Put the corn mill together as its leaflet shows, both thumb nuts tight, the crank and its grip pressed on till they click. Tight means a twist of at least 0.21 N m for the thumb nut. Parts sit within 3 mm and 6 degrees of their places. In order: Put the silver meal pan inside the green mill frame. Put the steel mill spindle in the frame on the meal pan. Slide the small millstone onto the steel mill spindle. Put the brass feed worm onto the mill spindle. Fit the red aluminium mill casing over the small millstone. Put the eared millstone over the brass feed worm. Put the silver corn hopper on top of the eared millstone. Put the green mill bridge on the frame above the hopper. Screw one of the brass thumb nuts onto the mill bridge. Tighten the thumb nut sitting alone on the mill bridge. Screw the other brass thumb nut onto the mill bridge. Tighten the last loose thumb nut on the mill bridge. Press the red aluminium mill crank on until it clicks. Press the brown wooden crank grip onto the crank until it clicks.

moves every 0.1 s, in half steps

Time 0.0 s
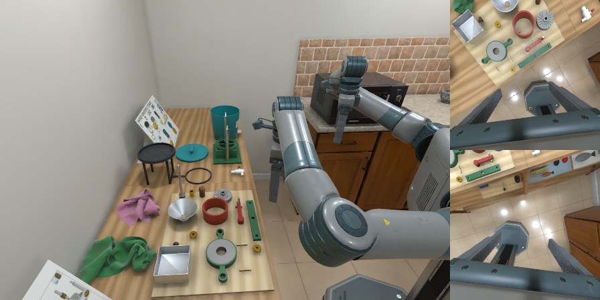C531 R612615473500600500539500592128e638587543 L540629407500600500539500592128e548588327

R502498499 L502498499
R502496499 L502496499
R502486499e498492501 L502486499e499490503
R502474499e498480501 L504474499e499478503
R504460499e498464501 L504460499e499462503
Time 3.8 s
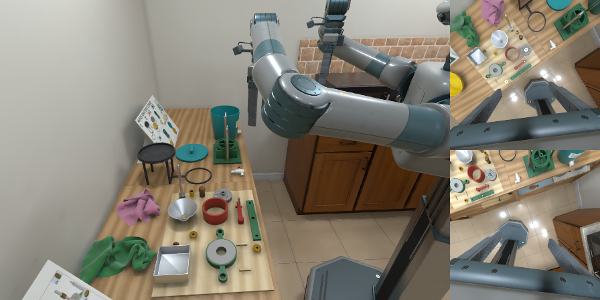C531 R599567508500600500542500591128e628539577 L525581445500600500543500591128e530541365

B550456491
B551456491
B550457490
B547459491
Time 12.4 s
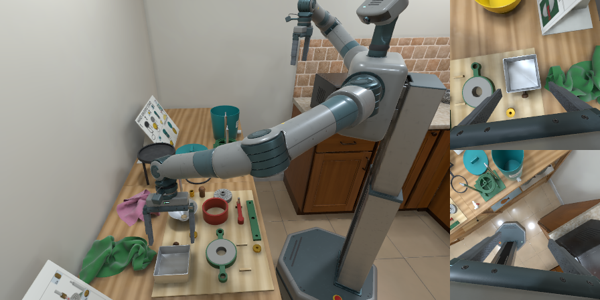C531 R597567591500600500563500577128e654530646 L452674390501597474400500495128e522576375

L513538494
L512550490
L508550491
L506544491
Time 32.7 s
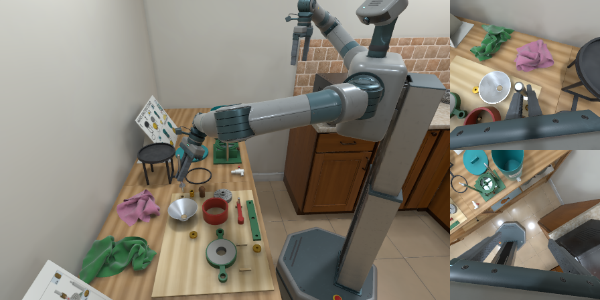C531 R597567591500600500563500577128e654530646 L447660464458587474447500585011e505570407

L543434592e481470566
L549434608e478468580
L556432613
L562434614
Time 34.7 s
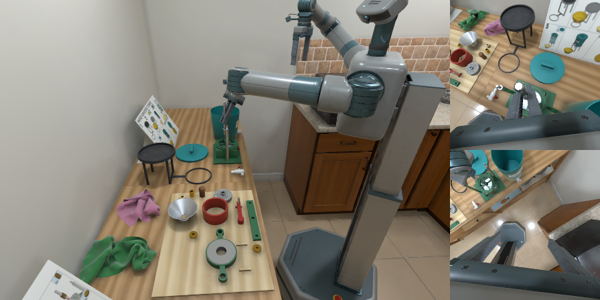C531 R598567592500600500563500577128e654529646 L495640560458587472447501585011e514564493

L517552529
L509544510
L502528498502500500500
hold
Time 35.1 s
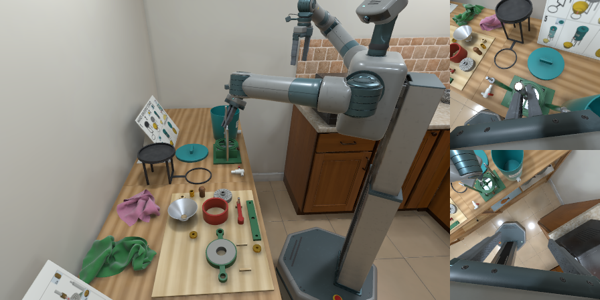C531 R597567591500600500563500577128e654529646 L496647562458587473447500585011e517569497

L502502498
hold
hold
hold
hold
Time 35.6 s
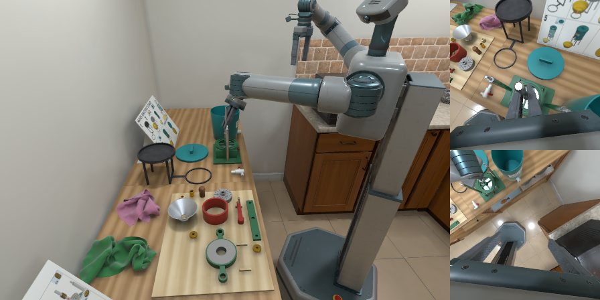C531 R597567592500600500563500577128e654529646 L496648563458587473447500585011e517570497

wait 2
L501498494
hold
L499498494
hold
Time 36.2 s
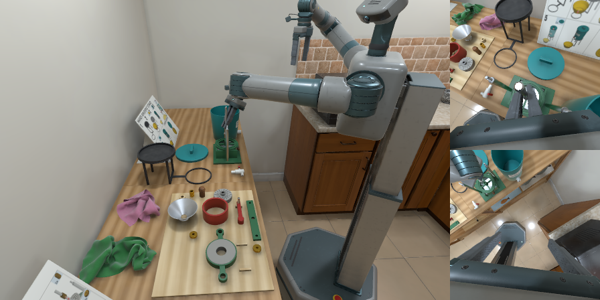C531 R597567592500600500563500577128e654529646 L496648562458587473447500585011e517570497

hold
hold
L503498496
L505500497
L505506497
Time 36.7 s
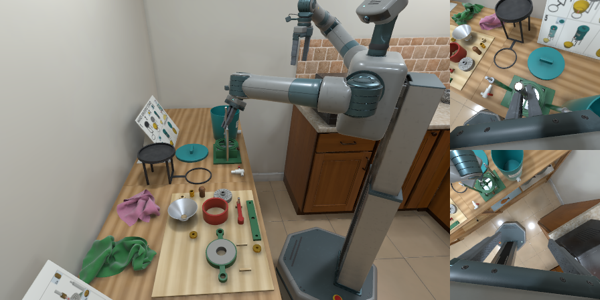C531 R597567592500600500563500577128e654529646 L496648562458587473447500585011e516570497

L505508497
L505508497
L503506496
L503508496502500500500
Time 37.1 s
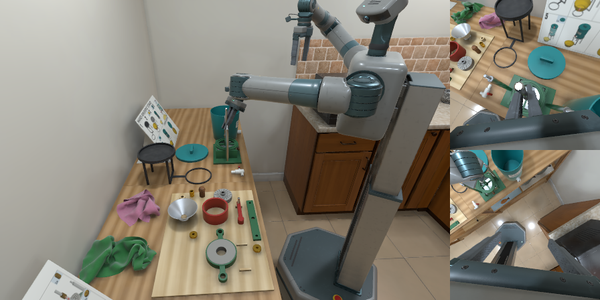C531 R597567592500600500563500577128e654529646 L496650562458587473447500585011e517571497

L501508496
L501510496
L501510496
L503512496
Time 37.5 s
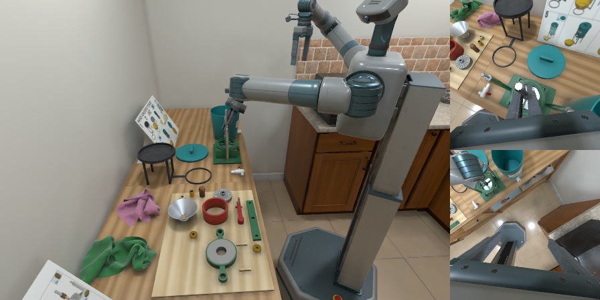C531 R597567592500600500563500577128e654529646 L496652562458587474447499585011e516572497

L503510496
L503510496
L501510496
L501512496
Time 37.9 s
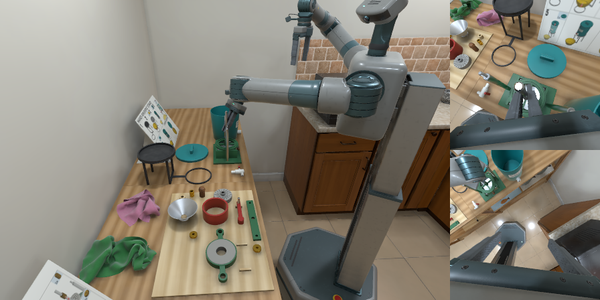C531 R597567592500600500563500577128e654529646 L496654562458587474447499585011e517573497

L501512496
L501510496
L501510496
L501510496
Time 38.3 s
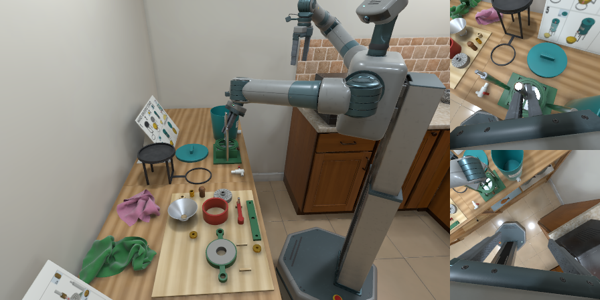C531 R597567592500600500563500577128e654529646 L496657562458587474447499585011e517575497

L501508496
hold
hold
hold
L501498496500500500525
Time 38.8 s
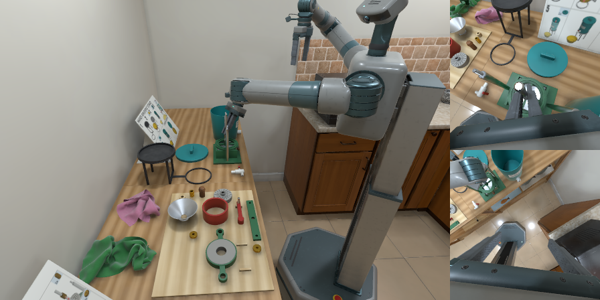C531 R597567592500600500563500577128e654529646 L496658562458587474447499585011e517575497

hold
hold
L503498496
hold
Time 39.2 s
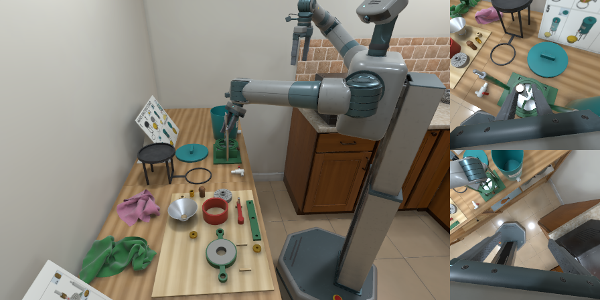C531 R597567592500600500563500577128e654529646 L496658562458587474447499585036e517575497

hold
hold
hold
hold
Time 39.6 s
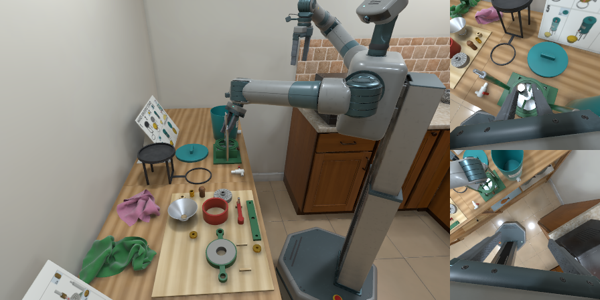C531 R597567592500600500563500577128e654529646 L496658562458587474447500585036e517575497

hold
hold
hold
L508484501
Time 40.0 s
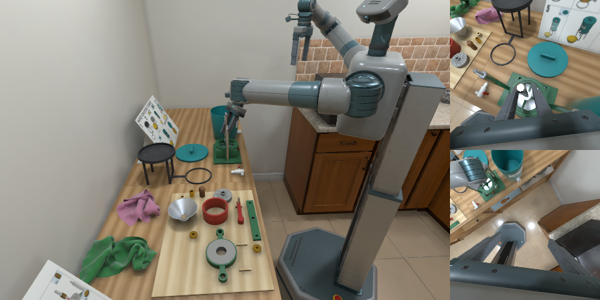C531 R597567592500600500563500577128e654529646 L496658562458587474447500585036e517575497

L515468507
L526448515
L538436517
L563442513
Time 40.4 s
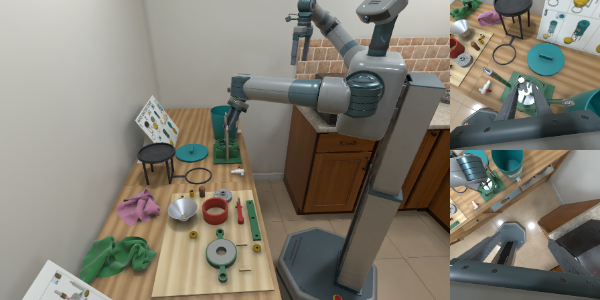C531 R597567592500600500563500577128e654529646 L501650564458587474447499585036e518572499

L585458502
L604478483e511464520
L608494459e505468509
Re498500500 L587506428e490462486
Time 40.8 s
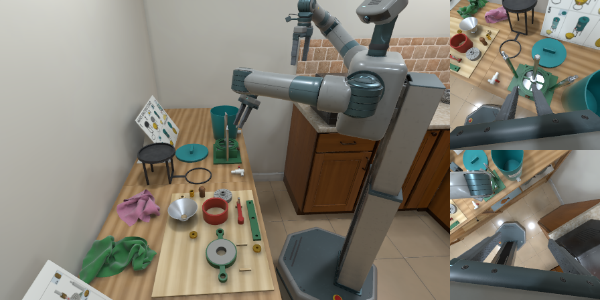C531 R597567592500600500563500577128e654529646 L517646562457587475447499585036e519566501

L556518398498498500500e474466459
L527524375e460478434
L509526364e453492417
L504528359e453500409
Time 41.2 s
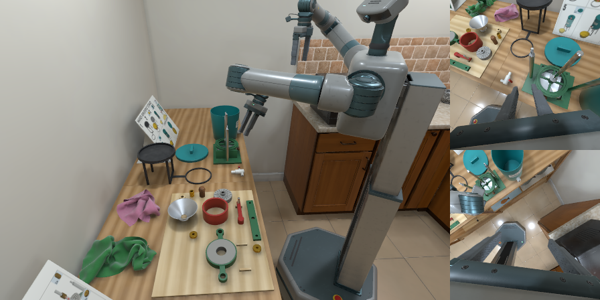C531 R597567592500600500563500577128e654529646 L521650543457586474447499585036e514562492

L502528358498500498540
L506528359498500500540
L507528361498498500540
L507528361498498500534
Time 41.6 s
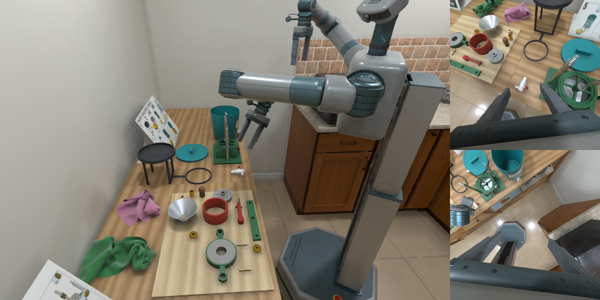C531 R597567592500600500563500577128e655529646 L522655521457586474447499585095e506563477

L503528361
L501528362
L499528362
L499528362
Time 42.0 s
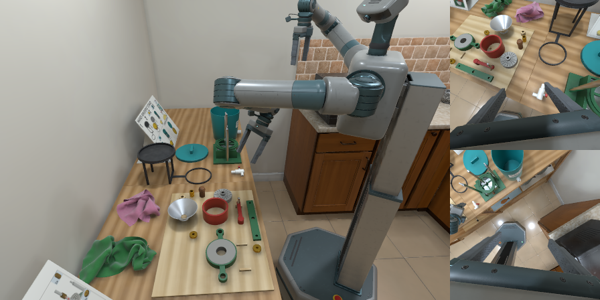C531 R597567592500600500563500577128e655529646 L521660499457586474447499585106e502565460

L497530360
L493532363e492516377
L481536371e497510374
L451540394e504504381
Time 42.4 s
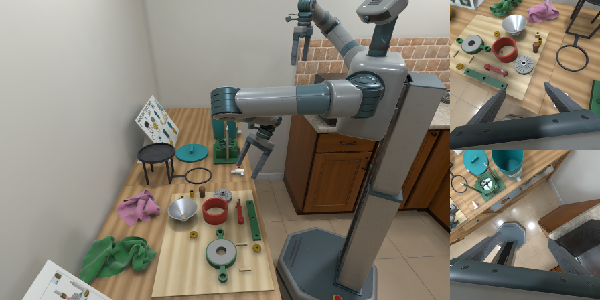C531 R597567591500600500563500577128e655529646 L519666477457586474447500585106e500568440

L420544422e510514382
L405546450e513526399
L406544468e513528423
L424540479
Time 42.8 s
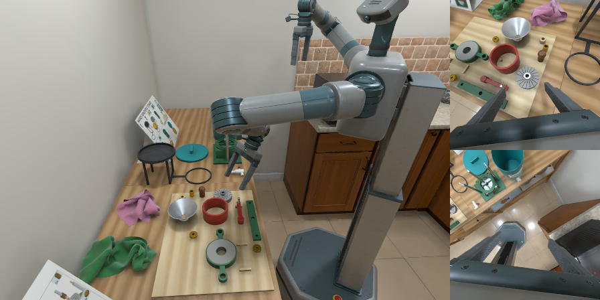C531 R597567591500600500563500577128e655529646 L505673469458587473446500584106e502571422

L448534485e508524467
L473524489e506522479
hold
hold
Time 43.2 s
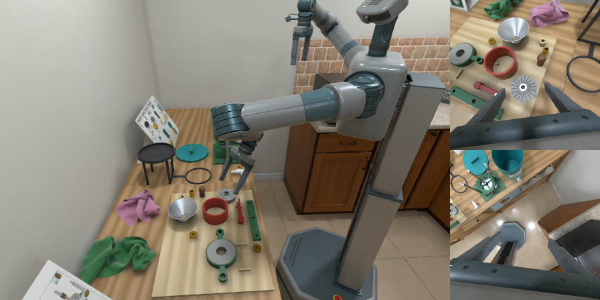C531 R597567591500600500563500577128e655529646 L500677468458586473447500585106e503574418

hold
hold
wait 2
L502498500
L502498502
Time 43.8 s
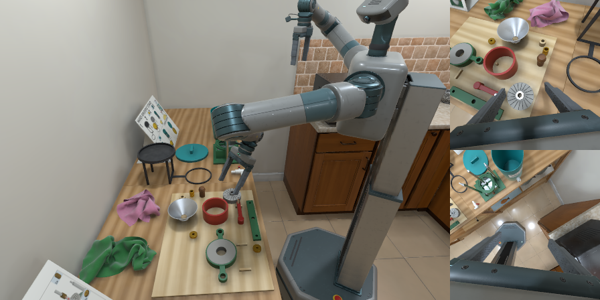C531 R597567591500600500563500577128e655529646 L500677468457586473447500585106e503575418

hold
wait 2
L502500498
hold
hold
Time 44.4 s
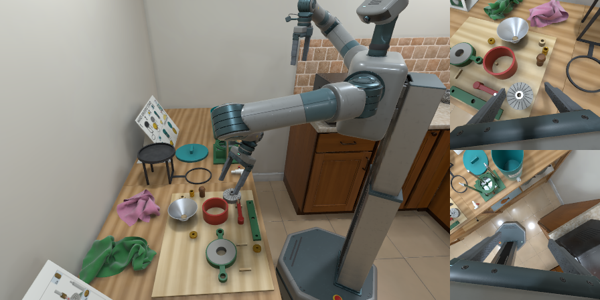C531 R597567591500600500563500577128e655529646 L500677468457586473447500585106e503575418

L506496501500496500500
L510494504500490500489
L515492507500480500500
L519490507500472500500
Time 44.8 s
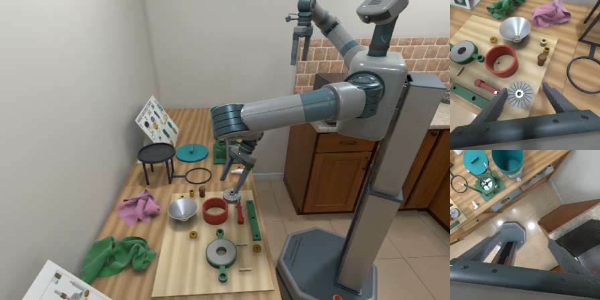C531 R597567591500600500563500577128e655529646 L501677469459586471443500582095e502575420

L525490510500464500500
L526488513500458500500
L528486513500456500500
L528486515500456500500
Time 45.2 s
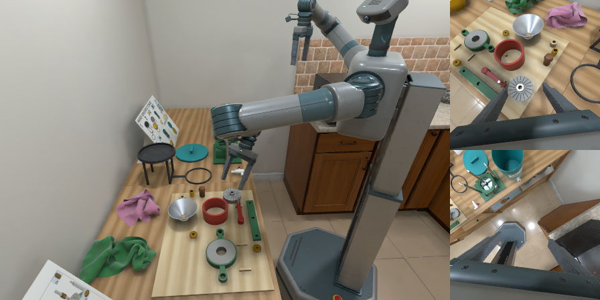C531 R597567591500600500563500577128e655529646 L504675471466586463426500568095e502577425

L525490510500460500500
L523494508500464500500
L514504500500474500500
L507516493500482500500
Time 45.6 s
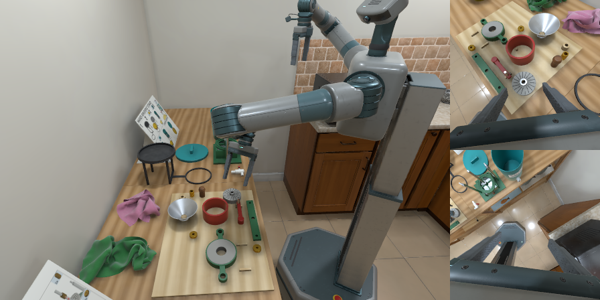C531 R597567591500600500563500577128e655529646 L508674472474586457414500551095e502579428

L502516490
hold
hold
hold
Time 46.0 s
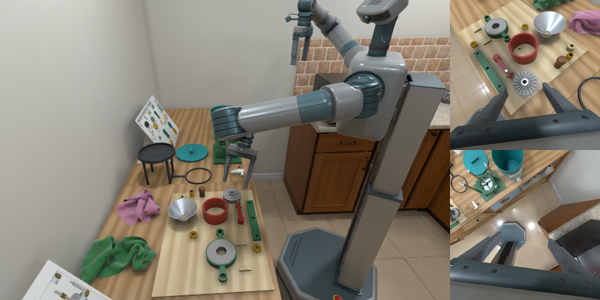C531 R597567591500600500563500577128e655529646 L508676471476586456412500547095e502580428

hold
L499510494502500500500
L496522487
L491538478
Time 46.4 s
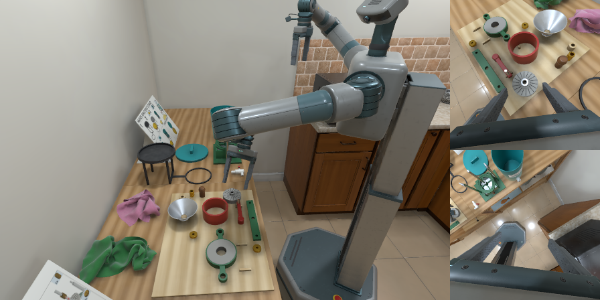C531 R597567591500600500563500577128e655529646 L507678470476587456412500547095e502581427

L488546474
L490548474
L492542476
L493532483
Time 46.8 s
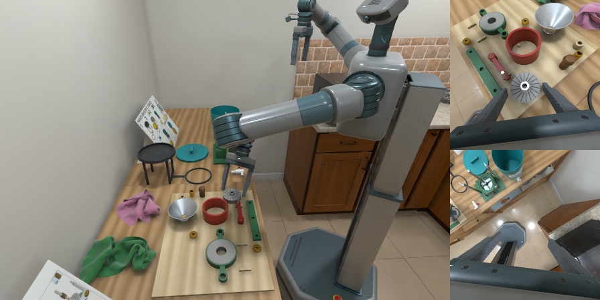C531 R597567591500600500563500577128e655529646 L506686466476587456412500547095e503585425

L494526487e502508498
L495516491
hold
hold
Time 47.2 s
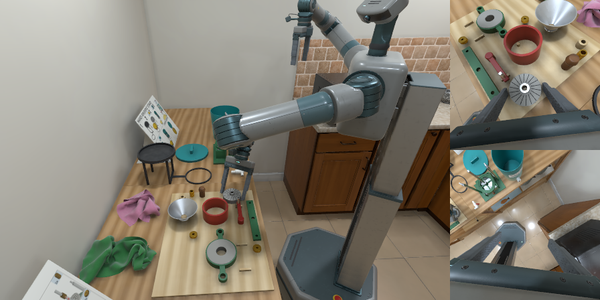C531 R597567591500600500563500577128e655529646 L505689465476587456412500547095e503586424

hold
L502498498500500500460
L502498498500500500460
L502498498500500500460
